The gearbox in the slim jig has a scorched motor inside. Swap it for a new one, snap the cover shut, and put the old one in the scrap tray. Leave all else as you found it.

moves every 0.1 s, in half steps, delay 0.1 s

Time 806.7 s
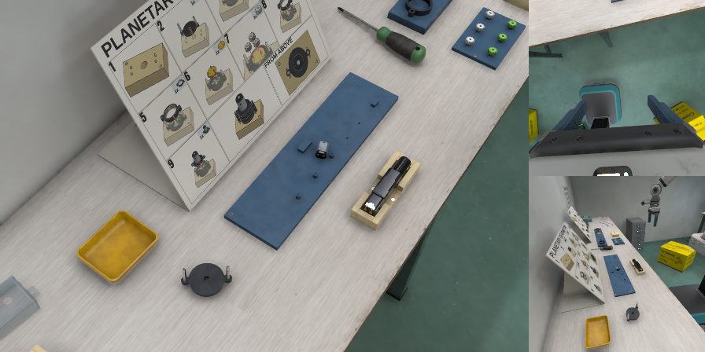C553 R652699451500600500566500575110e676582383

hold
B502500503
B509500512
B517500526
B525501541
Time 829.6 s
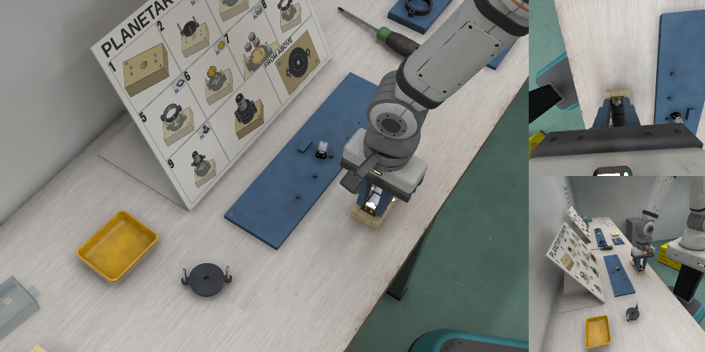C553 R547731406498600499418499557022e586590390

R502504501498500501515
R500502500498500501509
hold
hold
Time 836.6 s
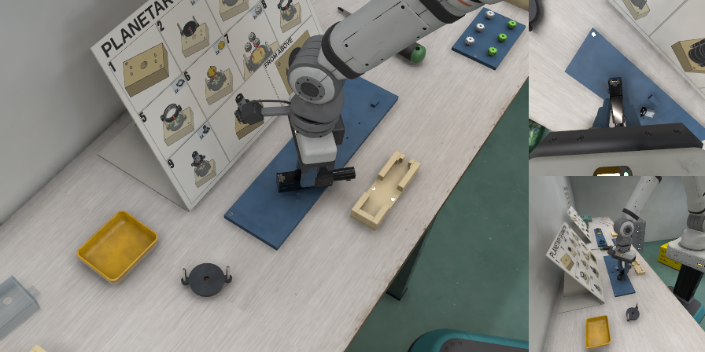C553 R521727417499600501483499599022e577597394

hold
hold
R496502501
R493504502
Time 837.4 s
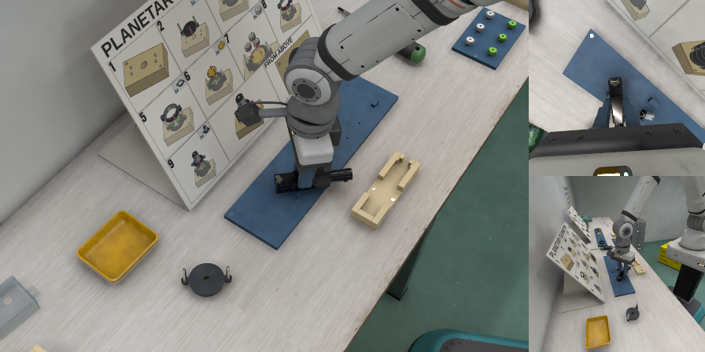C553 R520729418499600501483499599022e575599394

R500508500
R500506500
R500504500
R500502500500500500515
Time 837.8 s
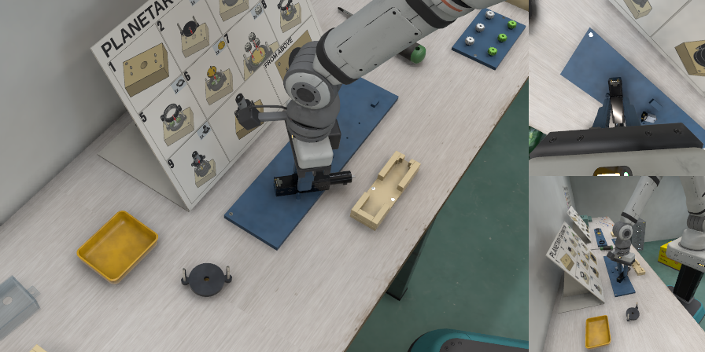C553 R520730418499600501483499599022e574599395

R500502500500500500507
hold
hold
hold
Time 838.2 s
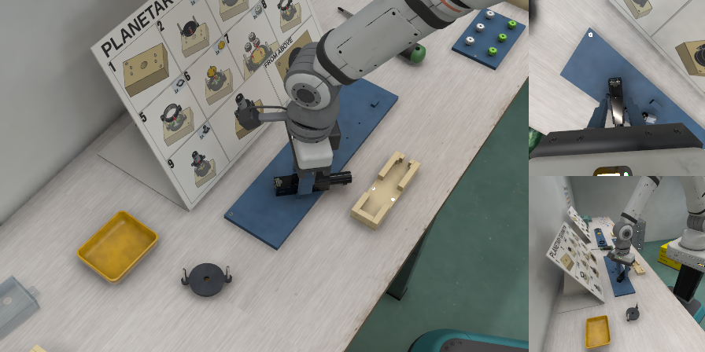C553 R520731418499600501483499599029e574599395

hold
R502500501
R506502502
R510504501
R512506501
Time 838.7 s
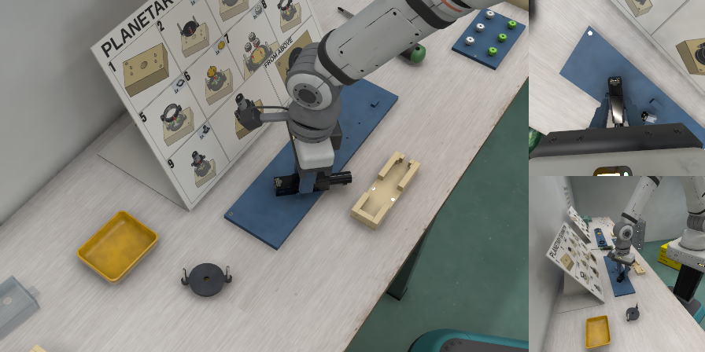C553 R521731418499600501483499599029e575599395

R510506501
R506502502
hold
hold
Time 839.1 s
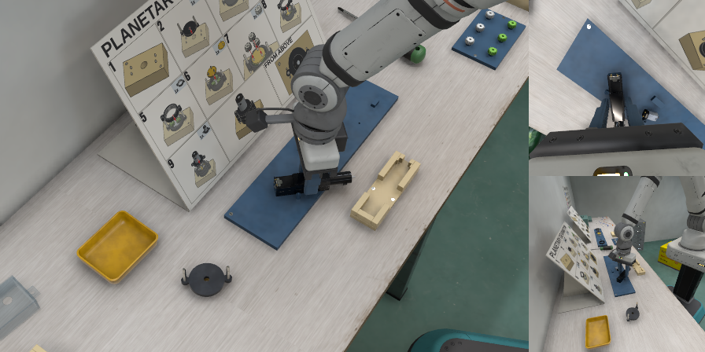C553 R523732418499600501483499599029e575599395

R500500500
R500500500500500500471
hold
hold
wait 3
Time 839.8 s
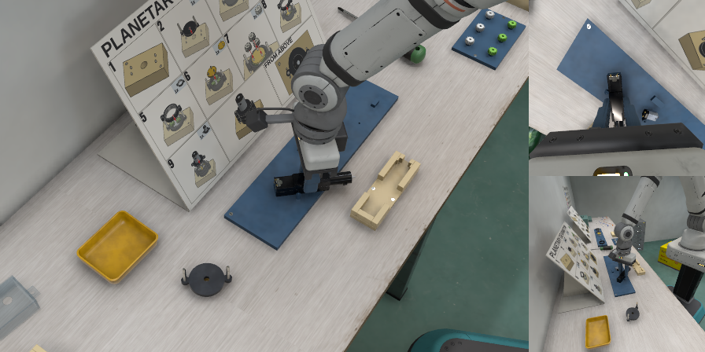C553 R523732418499600500483499599022e575599395

hold
R500500500500494500500
R500500500500488500500
R500500500500484500500
R500500500500484500500
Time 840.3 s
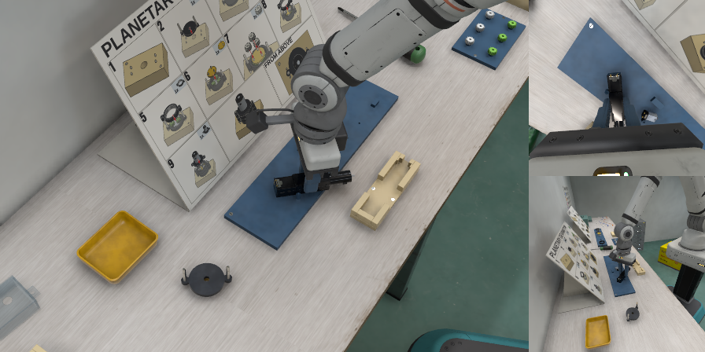C553 R523732418499600500477499597022e575599395

R500500500500488500500
R500500500500492500500
R500500500500494500500
R500500500500494500500
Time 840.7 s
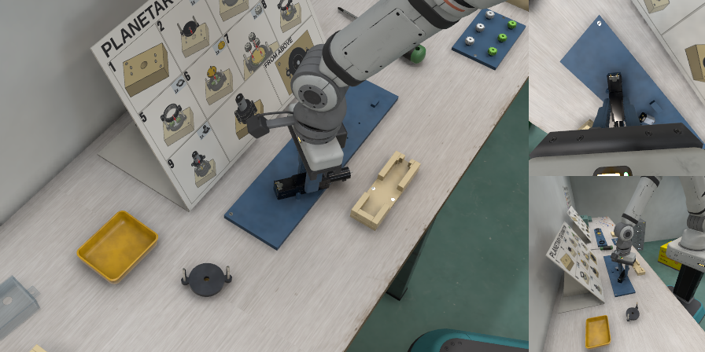C553 R523732418499600500470499595022e575599395

R500500500500492500500
R502500501500490500500
R502498501
hold
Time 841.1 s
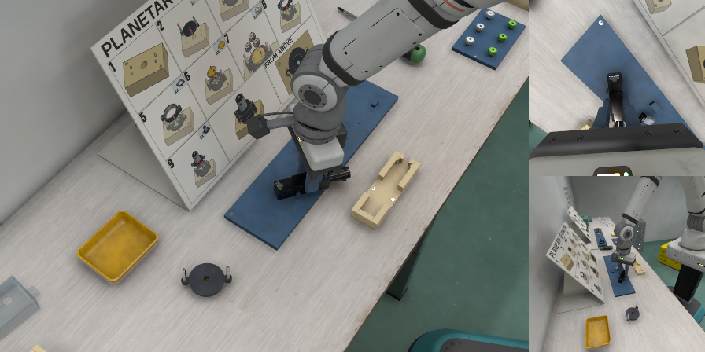C553 R523732418499600500468500595022e575599396

R500496500
R500494500501492498500
R500492500
R500492500500492500500
R500490500
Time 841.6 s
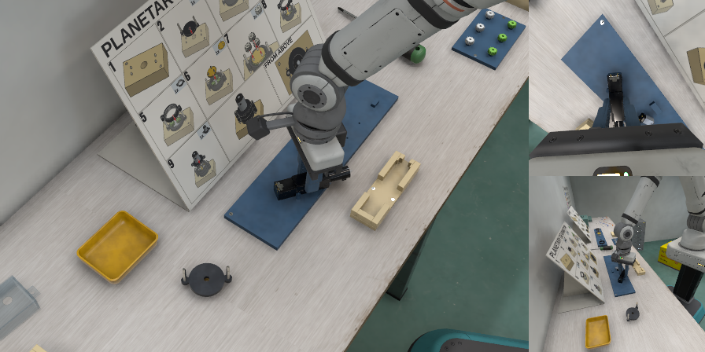C553 R523732418500600500467500594022e575599395

R500488500
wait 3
R500488500
hold
R500486500500490500500
hold
hold
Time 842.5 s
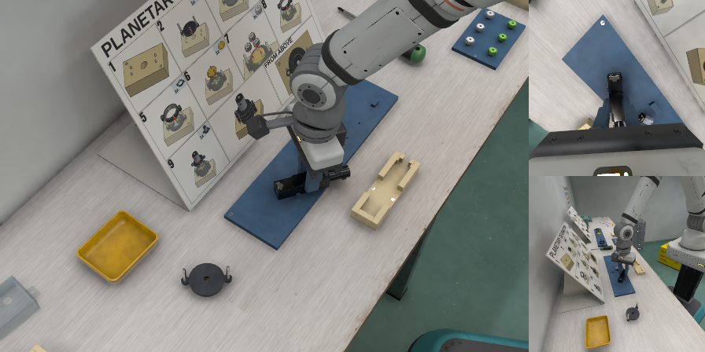C553 R523732418500600500466500594022e575599395

hold
R500486500500488500500
R500486500500486500500
hold
R502484501501488502500
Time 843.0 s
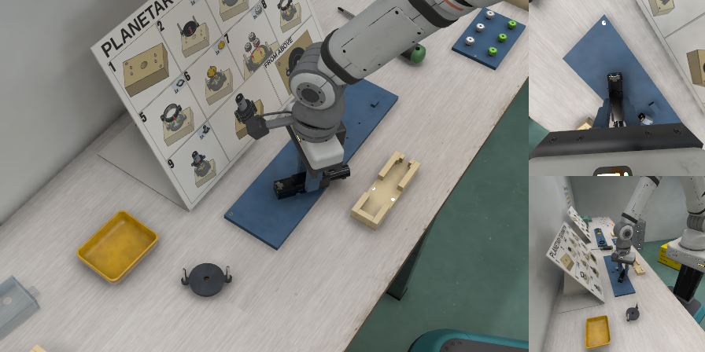C553 R522731418500600500465500594022e575599395

hold
R502482501500486500500
hold
hold
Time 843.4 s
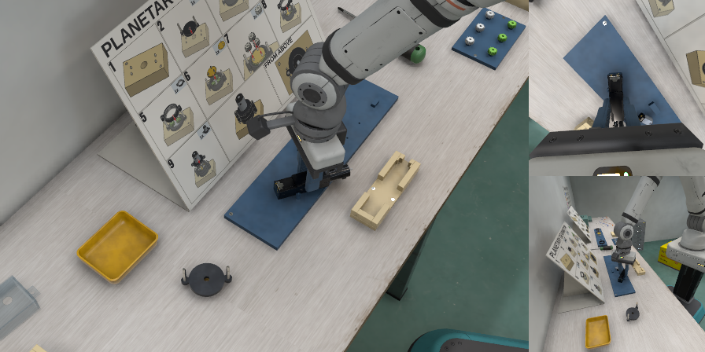C553 R523731418500600500464500593022e575599395

R502484501502484501500
R502484501502480501500
R502482501500480500500
R502482501500480500500
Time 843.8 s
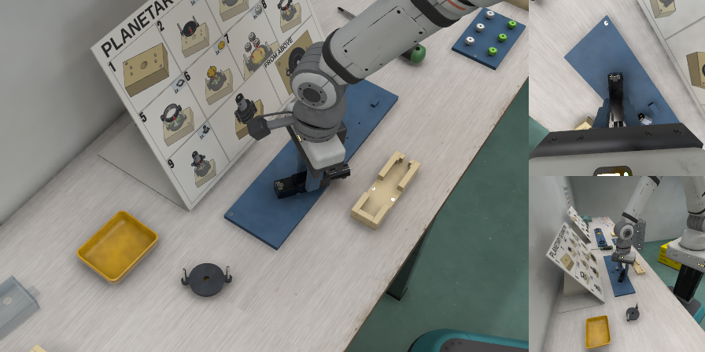C553 R523731418500600500462500593022e575599395

R502480501
hold
R502480501
hold
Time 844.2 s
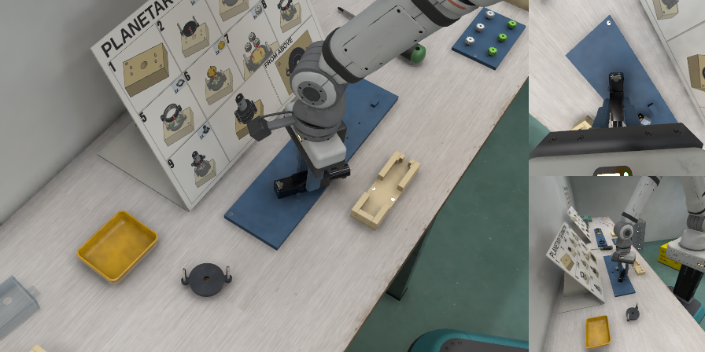C553 R523731418500600500460500592023e576598395

hold
R499492502502492501500
R502512499500508500500
R501516498500514500500
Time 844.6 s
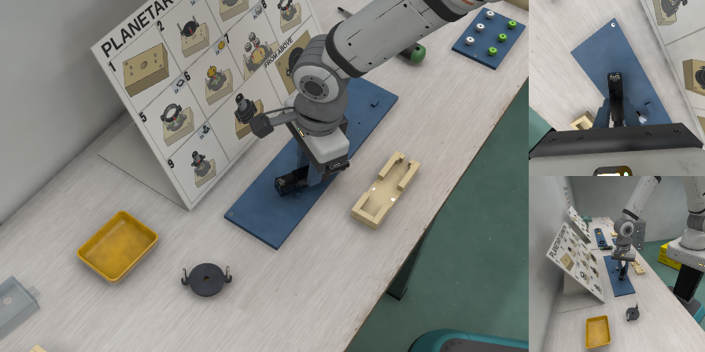C553 R523729418499600501456499590022e576598395

R502512501500516500500
R502510499498518499500
R502512499498518499500
R502512499498512499500
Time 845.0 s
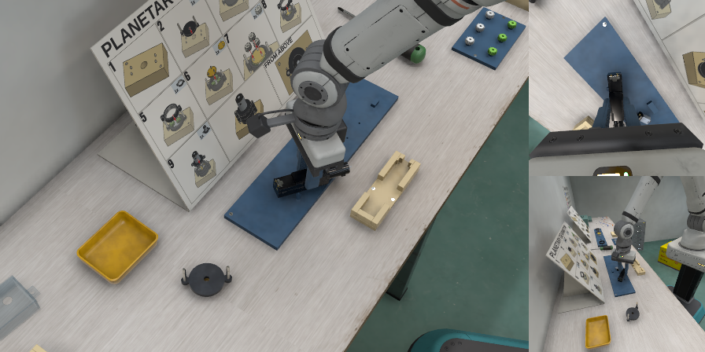C553 R522730419499600501467499594022e576598395

R503514497
R503516497
hold
R503516497498496499500
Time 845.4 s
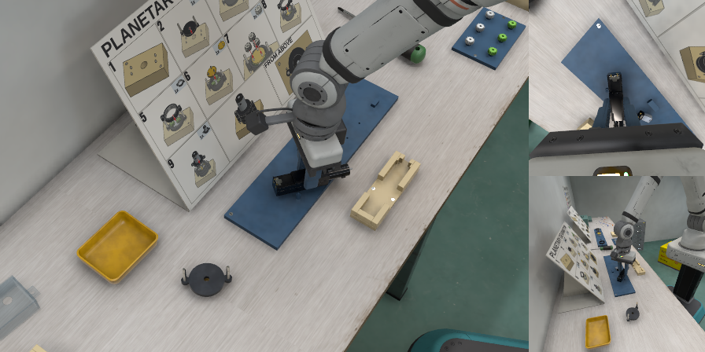C553 R522730419499600502470498596022e575598395

R503516497498492499500
R502516499496488499500
R502516499496488501500
R502516499498488501500
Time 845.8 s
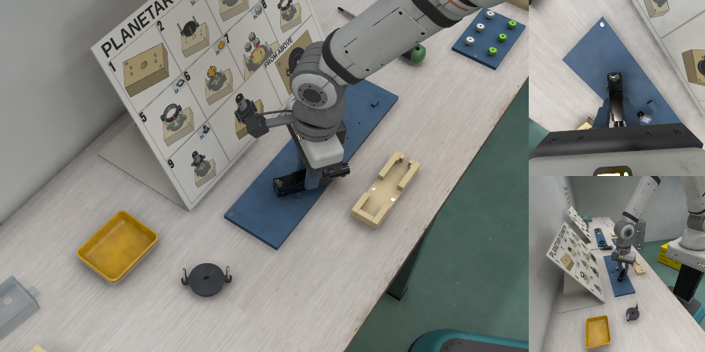C553 R522730418500600501464499593022e575599395

R502516499498488501500
R502514499494492498500
R501514498490494497500
R500512500490496497500
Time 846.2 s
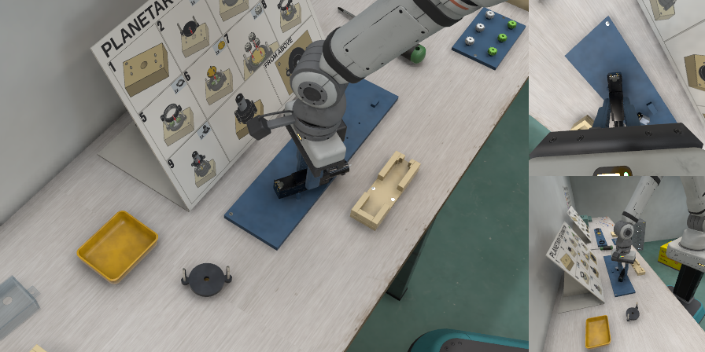C553 R522730418500600499459501591022e575599396

R500512500492500500500
R500512500492500500500
R500510500492500498500
R500510500494500498500
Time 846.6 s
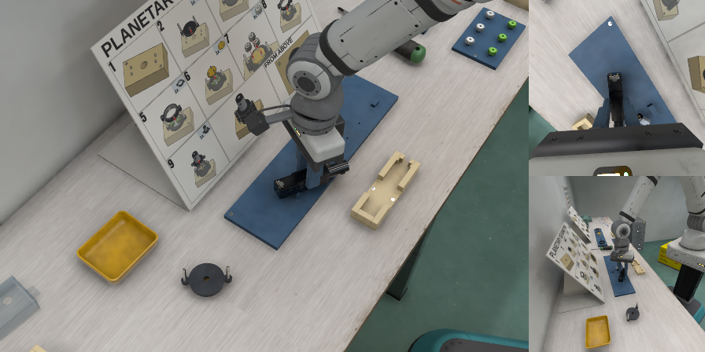C553 R522730418502600494459506591022e575600397

R502508499
R502506499
R500504500
R500502500
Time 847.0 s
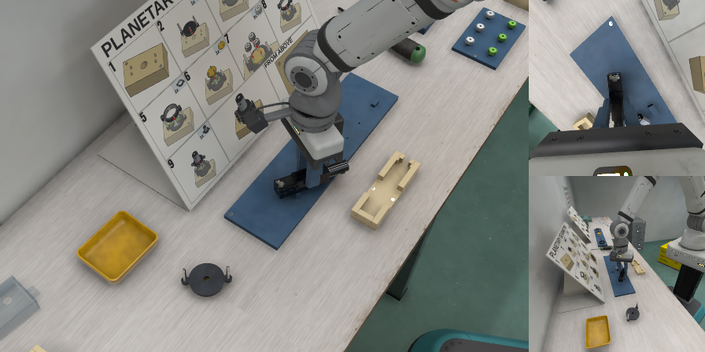C553 R522730419502600493459508591022e575600397

hold
R502500499
hold
hold
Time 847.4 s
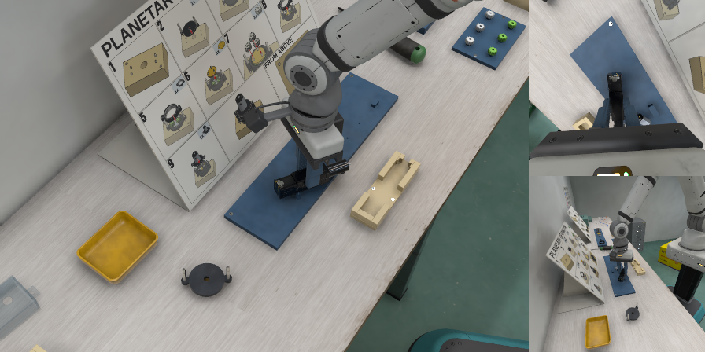C553 R523730418502600492459508591022e575600397

R500500500
R500500500500502500500
R504502501502508501500
R506500500506514502500
R508500500508518502500
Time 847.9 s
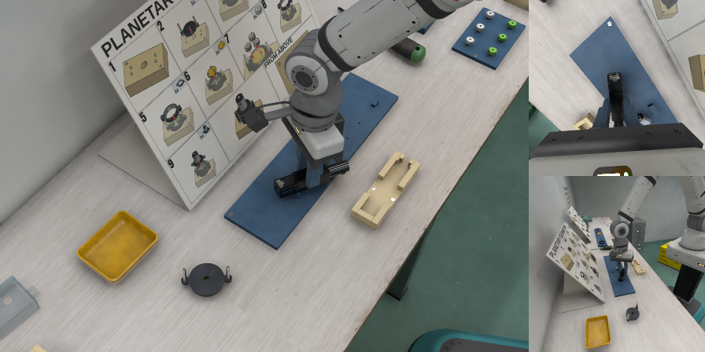C553 R523730419502600493462507592022e576599397

R506500502508518502500
R508500502508518502500
R506500502508516502500
R504502499
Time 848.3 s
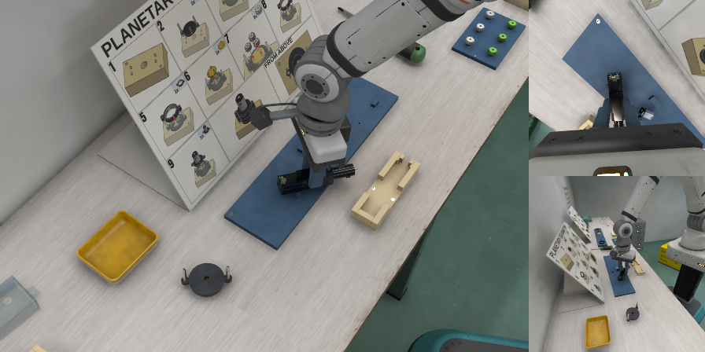C553 R524730419499600499476501597022e577598395

R502504499
R500506500501498498500
R500506500
R500506500500498500500
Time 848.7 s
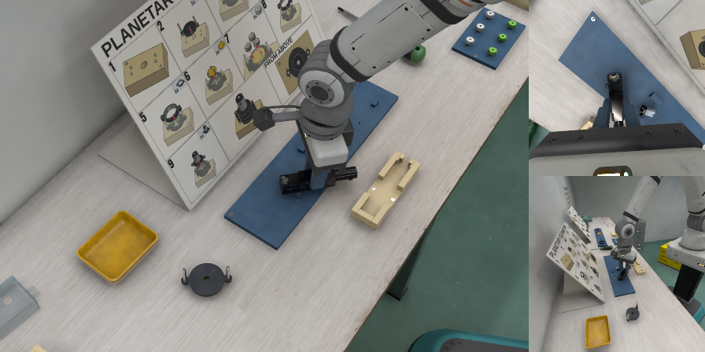C553 R525731419500600501477499597022e576598395

R500506500499496502514
R500504500500498500512
hold
hold
